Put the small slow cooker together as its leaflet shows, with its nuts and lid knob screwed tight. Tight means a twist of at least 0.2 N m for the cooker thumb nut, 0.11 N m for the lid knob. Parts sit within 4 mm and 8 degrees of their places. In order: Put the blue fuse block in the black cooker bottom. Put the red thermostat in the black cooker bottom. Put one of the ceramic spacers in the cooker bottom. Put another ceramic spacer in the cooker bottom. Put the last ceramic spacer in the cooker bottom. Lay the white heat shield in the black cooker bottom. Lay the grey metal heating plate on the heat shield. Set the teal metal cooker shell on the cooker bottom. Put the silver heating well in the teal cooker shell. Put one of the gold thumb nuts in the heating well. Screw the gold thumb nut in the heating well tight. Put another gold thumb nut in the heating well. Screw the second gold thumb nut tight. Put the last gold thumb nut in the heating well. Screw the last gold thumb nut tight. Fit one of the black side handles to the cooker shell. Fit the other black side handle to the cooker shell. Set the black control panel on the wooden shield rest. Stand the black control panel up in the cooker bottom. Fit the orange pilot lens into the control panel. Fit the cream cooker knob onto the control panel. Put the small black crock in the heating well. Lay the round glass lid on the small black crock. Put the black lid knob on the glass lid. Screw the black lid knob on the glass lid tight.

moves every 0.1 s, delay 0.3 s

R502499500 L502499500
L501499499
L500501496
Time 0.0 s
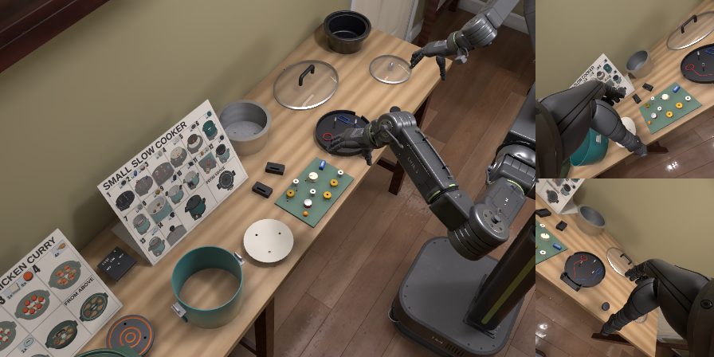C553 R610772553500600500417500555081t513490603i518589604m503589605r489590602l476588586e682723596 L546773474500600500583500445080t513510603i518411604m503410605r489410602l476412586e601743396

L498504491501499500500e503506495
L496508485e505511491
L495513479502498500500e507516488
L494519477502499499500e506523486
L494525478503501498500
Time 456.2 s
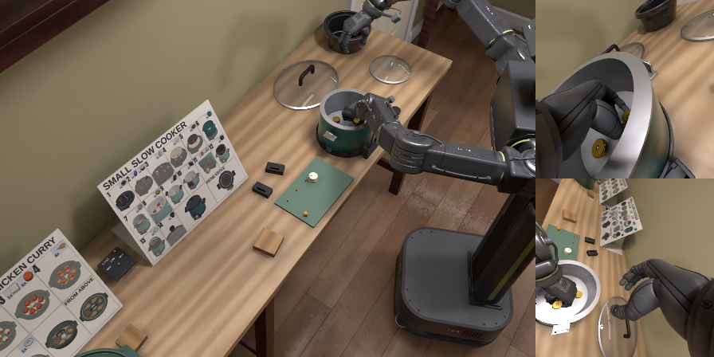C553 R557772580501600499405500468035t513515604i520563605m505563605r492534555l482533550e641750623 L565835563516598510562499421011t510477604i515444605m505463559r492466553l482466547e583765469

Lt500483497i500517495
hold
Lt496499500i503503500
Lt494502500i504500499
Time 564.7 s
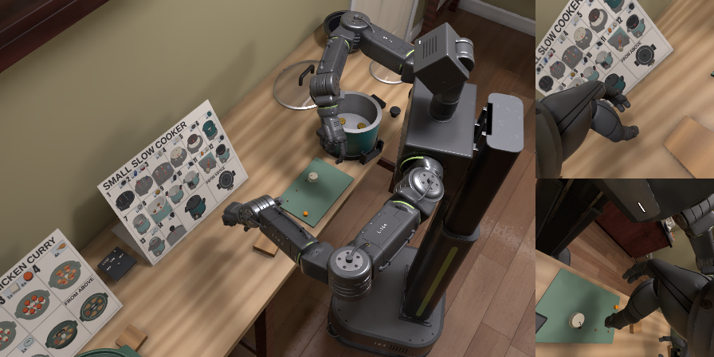C553 R539811505478596485556500417070t513498604i520581605m506581606r491534555l481534549e562772598 L471826452500600500574500433033t513484604i520438606m506437605r492466555l482467550e536765381

B496515488
B495522482
B493529477
B492536472
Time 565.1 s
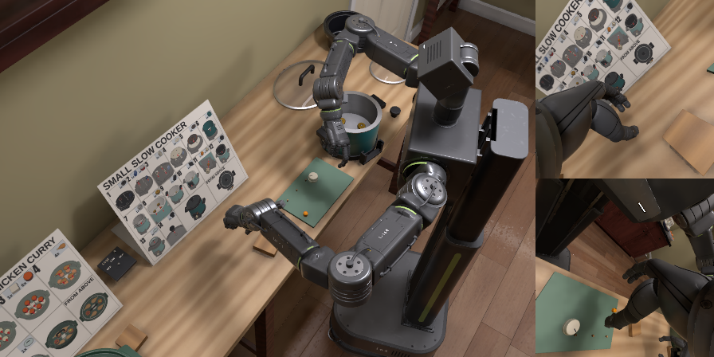C553 R539811505478596485554499416070t513498604i520581605m506581606r491534555l481534549e564772595 L471826452500600499573499431033t513484604i520438606m506437605r492466555l482467550e534765379

B491542467
B490547462
B489551458
B489555455
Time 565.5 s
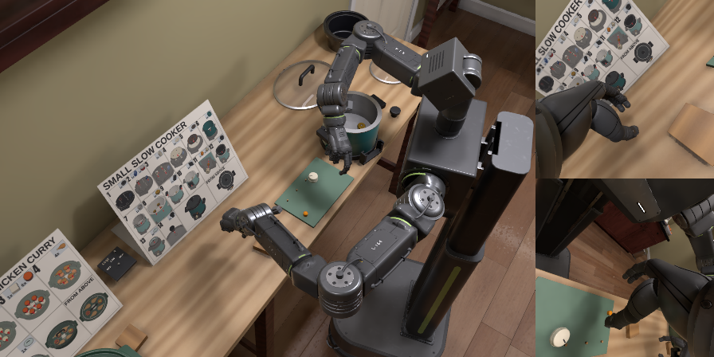C553 R541810495476596487548500412070t513498604i520581605m506581606r491534555l481534549e572772584 L468826448500600499568499426033t513484604i520438606m506437605r492466555l482467550e525765371

B488560452
B487563450
B487566448
B487567446
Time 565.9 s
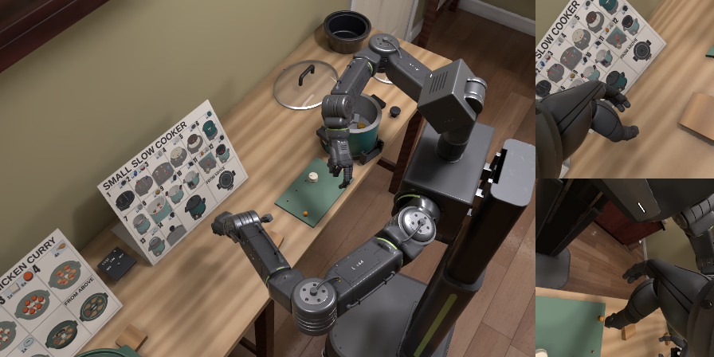C553 R540811483475596490537500407070t513498604i520581605m506581606r491534555l481534549e583772565 L463826444500600499558499418033t513484604i520438606m506437605r492466555l482467550e509765360

B487568445
B487569445
B487569445
B487567446
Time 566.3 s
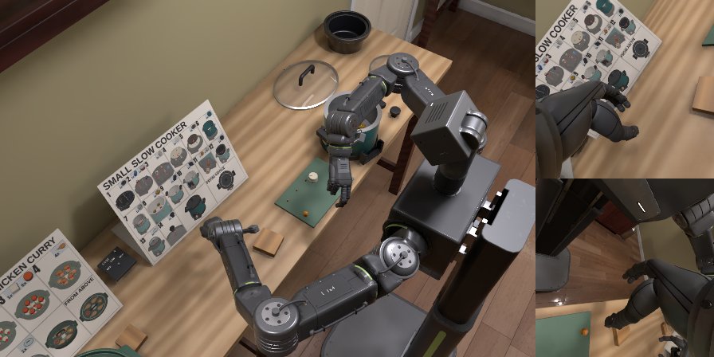C553 R537811466474596494522500402070t513498604i520581605m506581606r491534555l481534549e592772541 L455826440500600499544499410033t513484604i520438606m506437605r492466555l482467550e487765350

B487565448
B487563450
B488560452
B489556455
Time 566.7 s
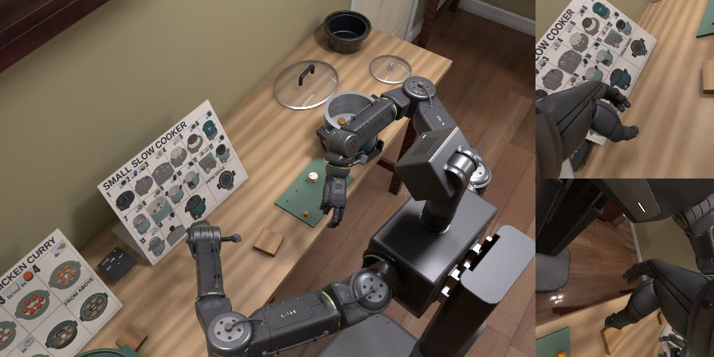C553 R532811450473596498506500400070t513498604i520581605m506581606r491534555l481534549e598772516 L446826438500600499530499404033t513484604i520438606m506437605r492466555l482467550e464765344

B489551459
B490546463
B491541467
B493536471
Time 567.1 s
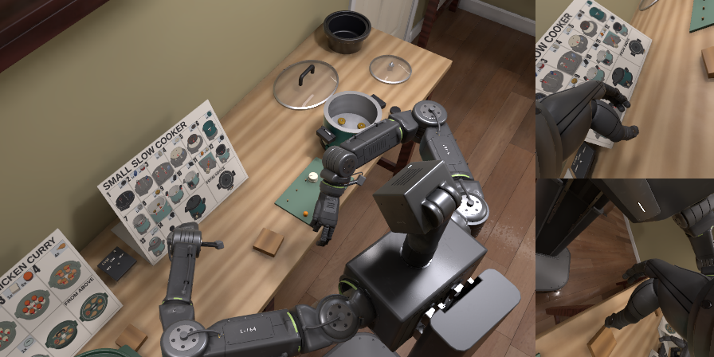C553 R525811437473596502492500400070t513498604i520581605m506581606r491534555l481534549e600772494 L438826437500600499516499401033t513484604i520438606m506437605r492466555l482467550e444765341

B494529476
B495522482
B496515488
B498509493
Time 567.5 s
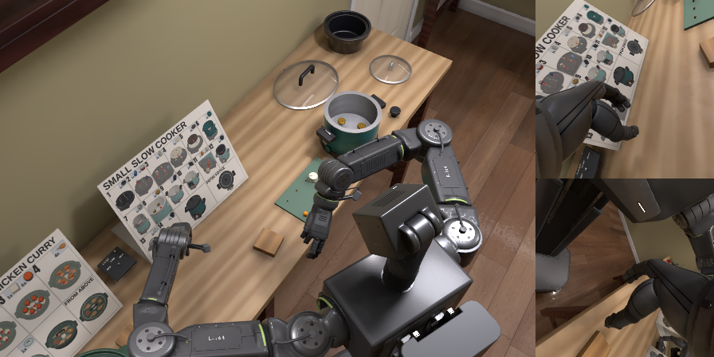C553 R519811429474596505483500401070t513498604i520581605m506581606r491534555l481534549e600772479 L433826437500600499507499400033t513484604i520438606m506437605r492466555l482467550e431765341

hold
hold
hold
hold
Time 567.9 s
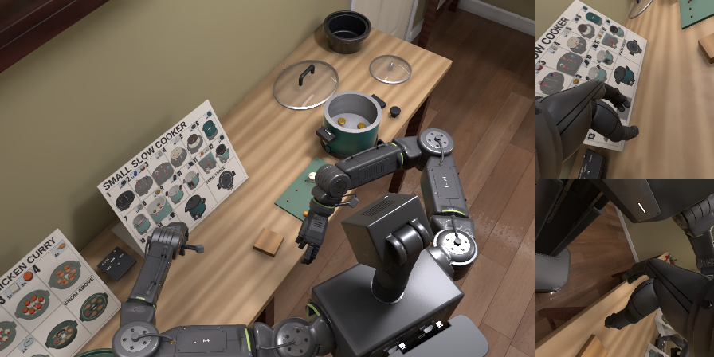C553 R517811426474596505480500402070t513498604i520581605m506581606r491534555l481534549e599772475 L432826437500600499504499400033t513484604i520438606m506437605r492466555l482467550e427765341

hold
R502499503499504500500 L496499498500499500500t500502500i500497500m500498500
R503498509499509499500 L490499497500497500500t500508500i500491500m500492500
R505498517498516499500 L482499496500494500500t500513500i500486500m500487500
